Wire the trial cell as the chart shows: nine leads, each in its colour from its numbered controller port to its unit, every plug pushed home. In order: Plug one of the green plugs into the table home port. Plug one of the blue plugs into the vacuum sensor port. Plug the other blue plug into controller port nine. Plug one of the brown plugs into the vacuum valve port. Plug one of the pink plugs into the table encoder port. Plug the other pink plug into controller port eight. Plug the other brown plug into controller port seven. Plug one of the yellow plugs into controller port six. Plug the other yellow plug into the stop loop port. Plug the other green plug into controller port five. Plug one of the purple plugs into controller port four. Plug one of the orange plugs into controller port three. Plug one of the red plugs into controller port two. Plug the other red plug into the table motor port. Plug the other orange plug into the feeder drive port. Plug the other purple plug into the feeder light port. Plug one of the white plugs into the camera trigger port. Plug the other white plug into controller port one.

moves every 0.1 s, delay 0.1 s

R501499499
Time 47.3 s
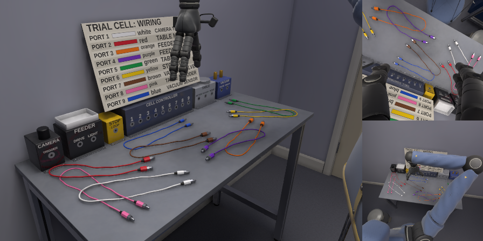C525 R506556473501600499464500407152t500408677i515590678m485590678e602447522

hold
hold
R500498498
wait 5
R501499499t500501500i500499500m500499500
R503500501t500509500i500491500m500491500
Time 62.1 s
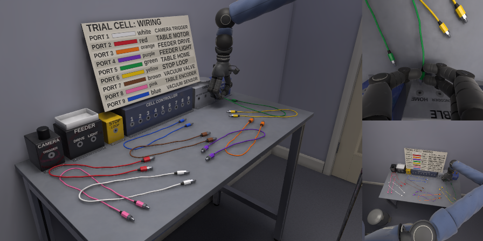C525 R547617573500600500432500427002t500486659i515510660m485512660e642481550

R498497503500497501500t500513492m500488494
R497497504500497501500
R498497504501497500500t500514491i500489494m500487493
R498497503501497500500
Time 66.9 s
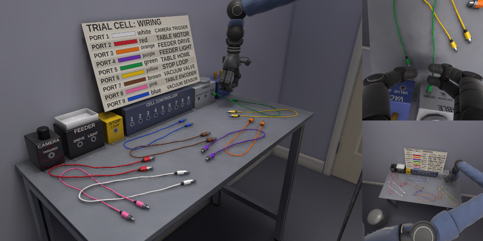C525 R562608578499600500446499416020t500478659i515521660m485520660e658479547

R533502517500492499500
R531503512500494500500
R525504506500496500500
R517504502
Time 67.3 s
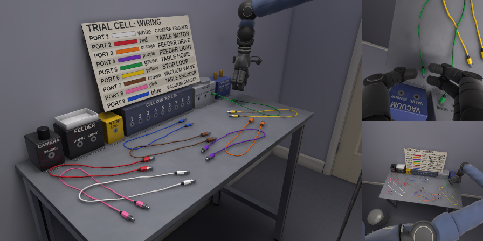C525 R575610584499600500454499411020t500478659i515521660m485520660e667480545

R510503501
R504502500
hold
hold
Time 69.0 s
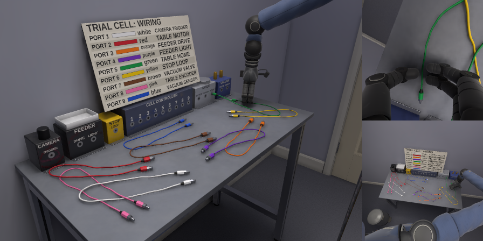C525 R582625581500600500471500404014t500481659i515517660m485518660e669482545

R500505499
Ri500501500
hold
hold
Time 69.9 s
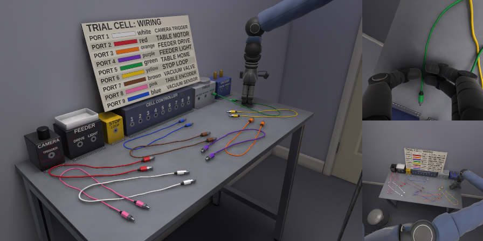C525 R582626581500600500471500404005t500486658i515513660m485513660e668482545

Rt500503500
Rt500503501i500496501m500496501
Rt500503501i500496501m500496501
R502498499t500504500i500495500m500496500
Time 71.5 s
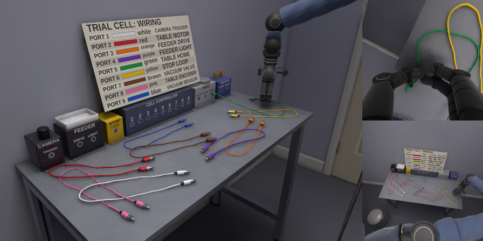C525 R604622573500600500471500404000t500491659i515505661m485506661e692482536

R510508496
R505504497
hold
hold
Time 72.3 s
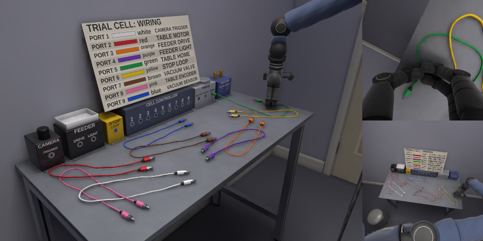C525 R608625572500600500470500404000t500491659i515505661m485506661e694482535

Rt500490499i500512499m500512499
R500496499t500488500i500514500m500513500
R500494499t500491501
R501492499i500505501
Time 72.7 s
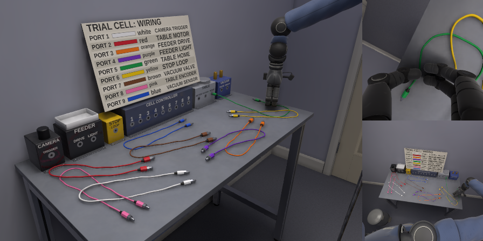C525 R608624572500600500470500404012t500482658i515516660m485516660e694482535

R501491499i500501500
R500491499
R498491498500502500500
R493486495500505500500
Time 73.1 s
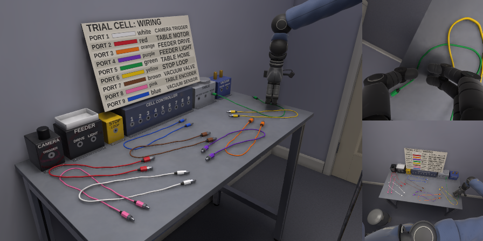C525 R608621572500600500470500405017t500479659i515519660m485519660e695482534

R487480491500509500500
R477476485500515500500
R467476480500521499500
R458480476500527500500
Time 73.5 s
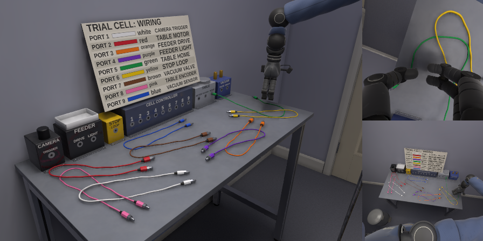C525 R600613568500600500453500412017t500479659i515519660m485519660e692482536

R453485473500531500500
R451490471500532500500
R451495471500532500500
R451498470500533501500
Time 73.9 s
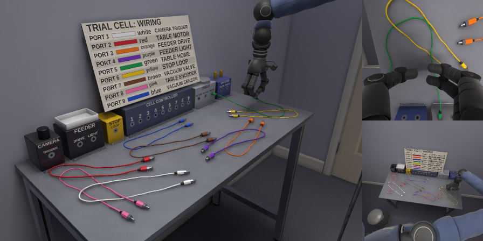C525 R579608556501600501418501442017t500479659i515519660m485519660e675481543

R451498470500533501500
R451498471500533501500e450496513
R450498471500533501500e448495511
R450498470500534501500e446496509
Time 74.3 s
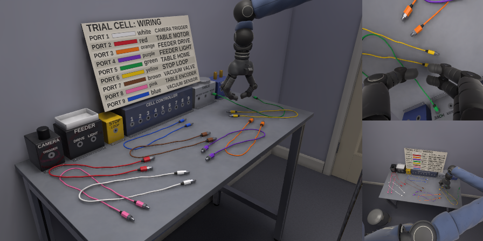C525 R557608543501600501401501490017t500479659i515519660m485519660e653479548

R451499470500533501500e448498506
R450498470500533501500e446498504
R451498471500533501500
R452500472500531501500
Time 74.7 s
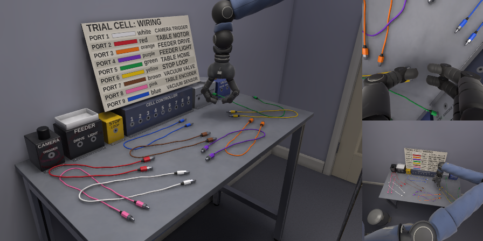C525 R535608531501600501408500540017t500479659i515519660m485519660e628478550

R453502472500529501500
R459505473500524501500
R466507477500518501500
R475508483500511501500e470504495
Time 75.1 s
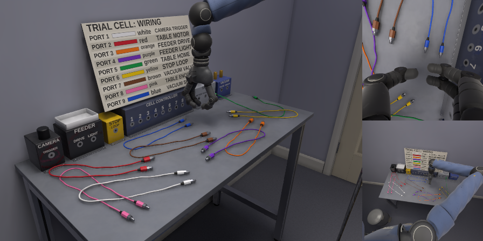C525 R516610519501600500431500573017t500479659i515519660m485519660e607481548

R484507490500506501500e480504496
R492504494
R497502498
hold
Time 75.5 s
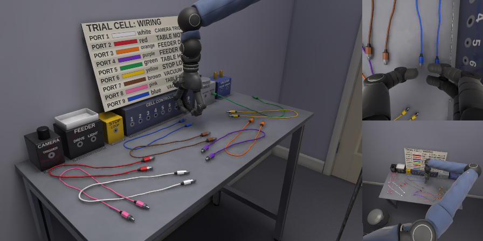C525 R509614515501600500438500578017t500479659i515519660m485519660e601482547

hold
hold
hold
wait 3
R497507493502499502500t500501500
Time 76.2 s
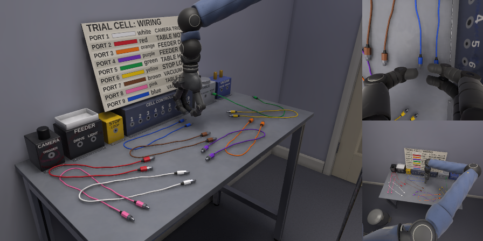C525 R509614515500600500437500578017t500479659i515519660m485519660e602482547

R493515487504499503500
R494518487504499503500
R495516491503499503500
R499514495
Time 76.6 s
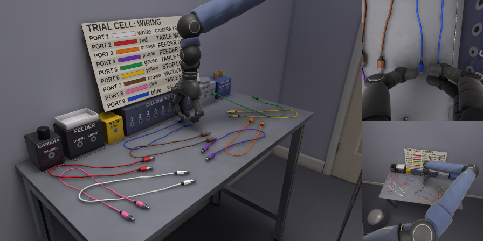C525 R506621512497600505436494577017t500480659i515519660m485519660e598486546

R501511498e497505499
R501506499
R500503499
R500501499
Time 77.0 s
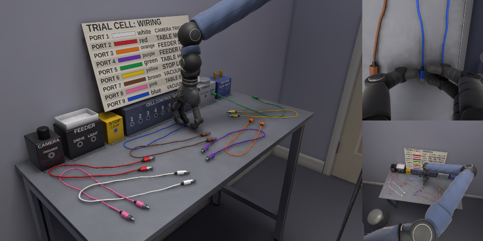C525 R506625511496600505436493577017t500480659i515519660m485519660e597487545

hold
Rm500500501
hold
Rm500499501
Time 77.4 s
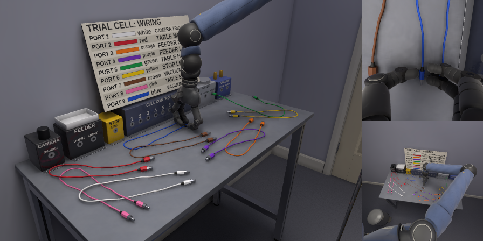C525 R506626511495600505436493577016t500480659i515519660m485519660e597487545

hold
hold
hold
hold
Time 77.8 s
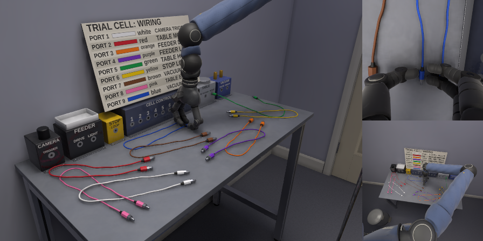C525 R506626511495600506436493577016t500480659i515519660m485518660e597487545

R500499498t500505500i500495500m500495500
R500499497500499499500
Ri500495500m500495500
Rt500504500i500495500m500495500
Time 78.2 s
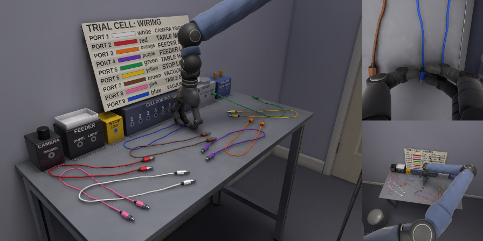C525 R506626511496600506436493576008t500484659i515515660m485514660e596487545

Rt500498500i500495500m500500499
Ri500495500m500501500
Rt500503498i500498498m500497498
Rm500496499
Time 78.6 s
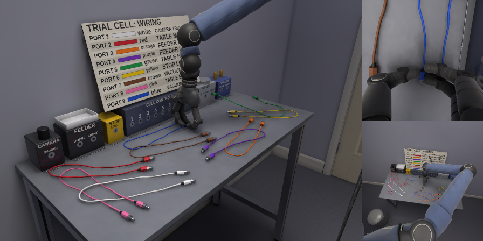C525 R506626511496600505436493576007t500483659i515510660m485513660e596487545

Ri500500499
R501498499
R501497499
R501495499
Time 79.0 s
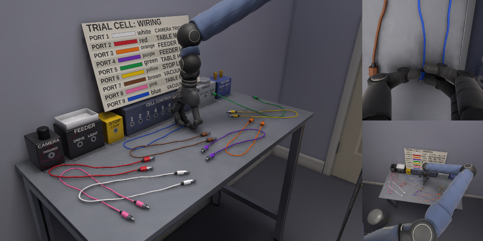C525 R506626511496600505436493576005t500485658i515511660m485512660e596487545

R501493499
R502491500500499500500
R507486504500496500500
R512481510500492500500
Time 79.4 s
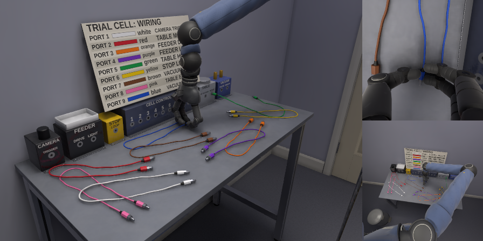C525 R507623511496600505434493575004t500485658i515511660m485512660e599485546

R521477519500487499500
R529476528500481499500e539487507
R536480534499476499500e548487507
R541485539499473498500e551492505
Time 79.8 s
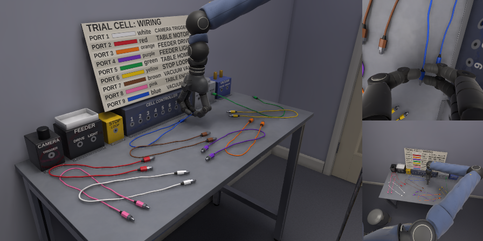C525 R517614522495600504418494557004t500485658i515511660m485512660e617480549

R541492542499472498500e549496503
R540496543500471498500e544496501
R540498545500470498500
R538497547500471498500
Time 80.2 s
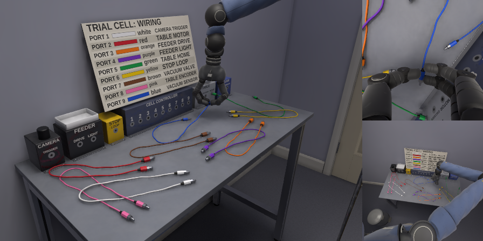C525 R534611541496600501402496517004t500485658i515511660m485512660e638478550

R536498548500471498500
R535498550501471498500
R535498549501471498500e520499498
R536498548501471498500e518498497
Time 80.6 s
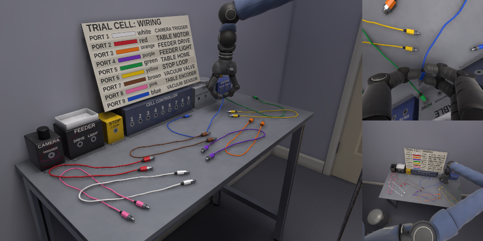C525 R550611563498600499404498473004t500485658i515511660m485512660e651478549

R537498546501472498500e517500496
R538499543501474499500e517503497
R534502539501479499500e512502497
R528504535502484499500t500504498i500497499m500496498
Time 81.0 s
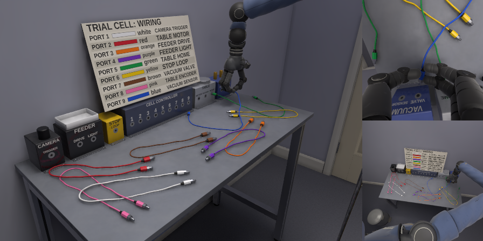C525 R566611584499600499422499437004t500485658i515511660m485512660e659479547

R515505529502490499500
R504505523501494499500t500505498
R496503517t500505497i500496498m500495498
R493501511t500506497
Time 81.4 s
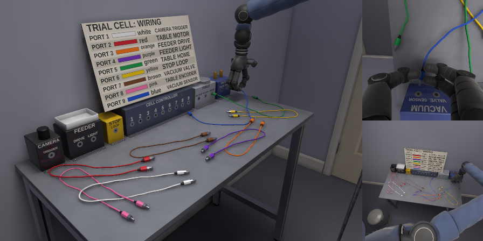C525 R571614596500600500432500427003t500486659i515511660m485511660e656479548

R494499505i500495498m500494498
R498498502t500507496m500494497
R499498501i500494498m500493497
R499498501
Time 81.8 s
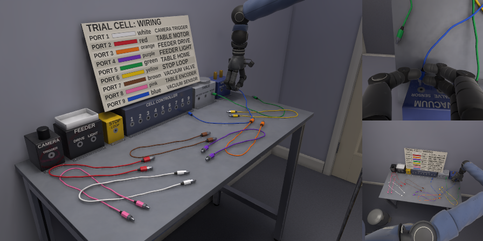C525 R569615599501600500432500427003t500486659i515511660m485511660e653479548

R499498500t500509495i500494497m500492496
hold
Rt500510495i500493496
hold
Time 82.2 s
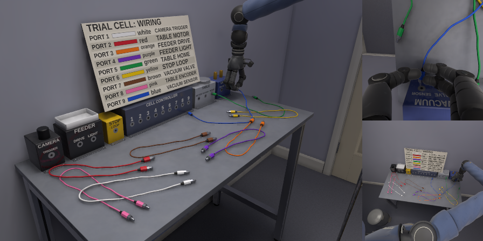C525 R569615599501600500432501427002t500486659i515510660m485511660e652479549

R500498498500499500500t500511494i500492496m500491495
R499500499500494500500
R497501501499489499500t500512493i500491495m500489495
R496500502499492499500
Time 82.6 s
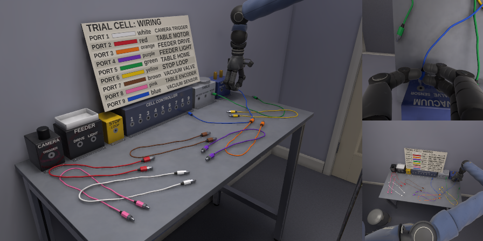C525 R568615600501600500437500423002t500486659i515510660m485511660e650479549

R496498502
R497497502t500513491i500490494m500488493
R497497502
R497498502
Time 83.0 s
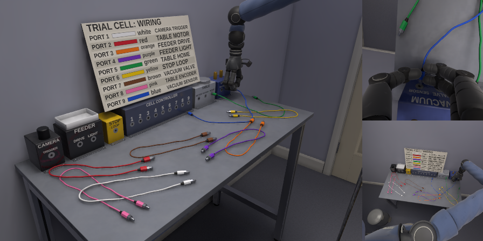C525 R566616601502600499440500420002t500486659i515510660m485511661e648479549

R498498501t500515491i500489494m500487493
R498497500
R498498500
R498498501t500516489i500488493m500486492
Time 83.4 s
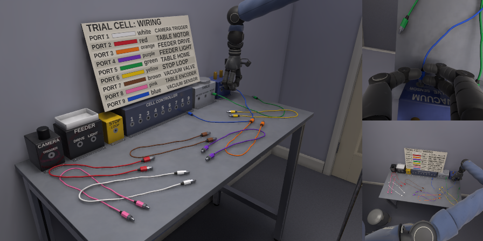C525 R566616602502600499440500420002t500486659i515510660m485511661e647479549

hold
R497497501t500517488i500487492m500485491
R497497501
R495497502
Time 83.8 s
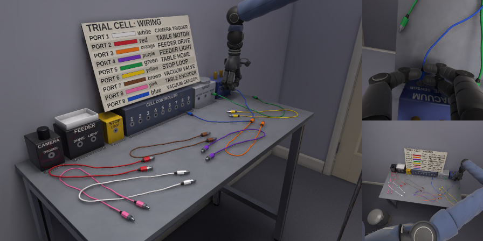C525 R565616603502600499440500420002t500486659i515510660m485511661e646479549

R494497503
R493497504e485498502
R491497505
R492497505
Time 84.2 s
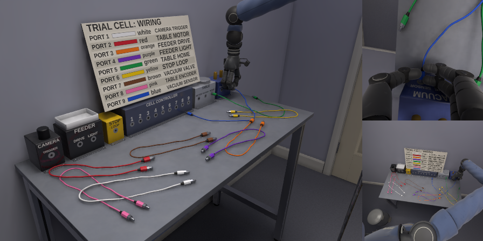C525 R564616604502600499440500420002t500486659i515510660m485511661e643478550

R501498499500500500500
R501497498
R501498499500500500500
hold
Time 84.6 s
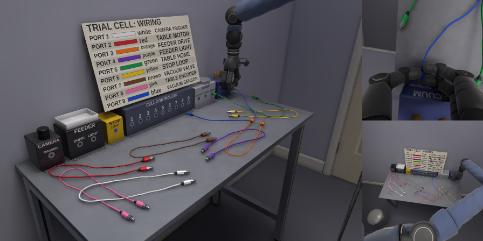C525 R564616603502600499440500420002t500486659i515510660m485511661e644479550

hold
hold
R499497498501499500500
hold
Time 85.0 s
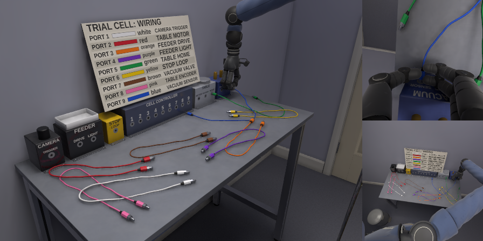C525 R564616603502600499440500420002t500486659i515510660m485511661e644479550

R500497498t500518488i500486492m500484491
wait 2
Rt500516489i500488493m500486492
R500497498t500507494i500497496m500495495
Rt500497498i500506499m500505498
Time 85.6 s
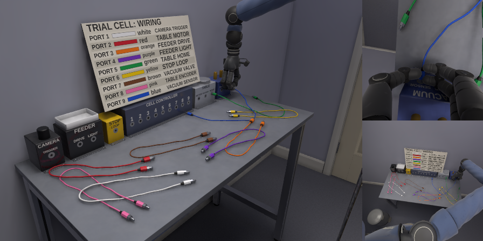C525 R564616603502600500440501420002t500486660i515510660m485511661e645478549

Rt500494499i500509500m500508499
R501497498t500493500i500510500m500509500
R503496497i500506501m500506501
R503493497t500498500i500502500m500502500
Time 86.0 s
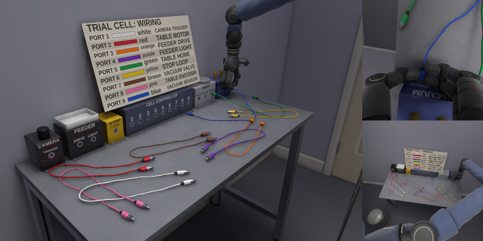C525 R564615603502600500441501420016t500480658i515518660m485519660e645478549

R504490496
R506490493
R509491488
R510489477
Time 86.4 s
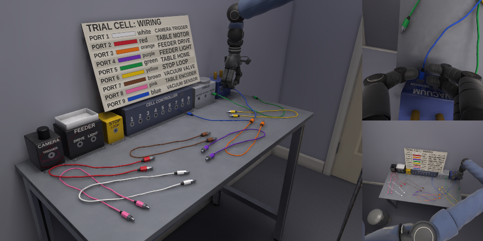C525 R566612601502600500441501420018t500479658i515519660m485519660e651478549

R509488468
R499489460499501500500
R486491456499502501500
R472494455
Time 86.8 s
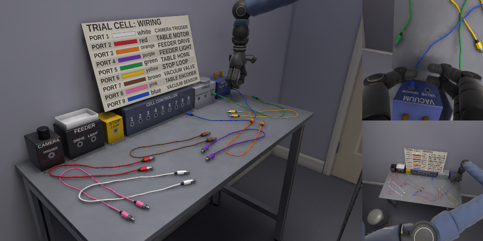C525 R567608587501600500440501420018t500479658i515519660m485519660e659478547

R463497455499501500500e473495505
R457498454499502500500e466494506
R457498454e464496506
R458498453500501501500e463497503
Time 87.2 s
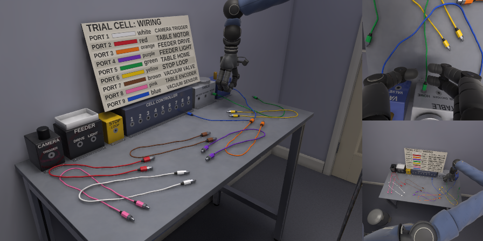C525 R551607567501600500438500422018t500479658i515519660m485519660e646476549

R458497453500502501500
R457499454
R458501457499501501500
R459505464499501501500e457502499
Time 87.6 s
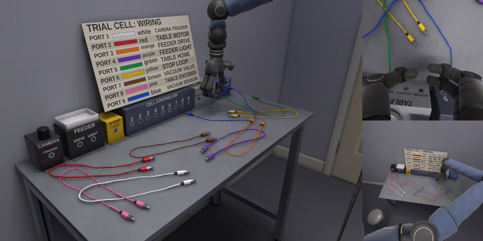C525 R532607547500600500436500423018t500479658i515519660m485519660e628476550

R460507472500501501500e456501498
R466507486e463503498
R472507497e470505497
R481505503e479504498
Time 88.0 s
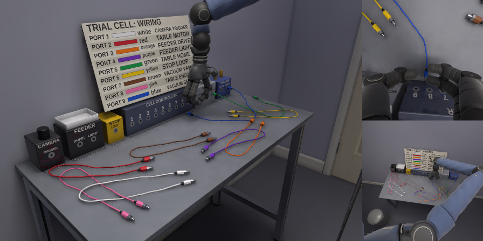C525 R516611538500600500435500424018t500479658i515519660m485519660e611476549

R489501504
R495499503
hold
hold
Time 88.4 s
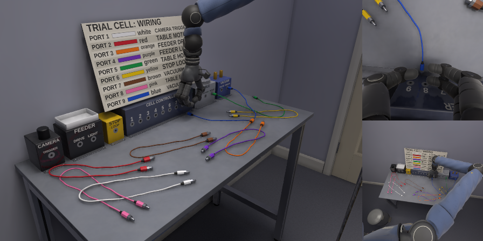C525 R511613539500600500435500424018t500479658i515519660m485519660e608476548

hold
R499507500t500501500i500499500m500499500
R498516500500501500500
R499520500
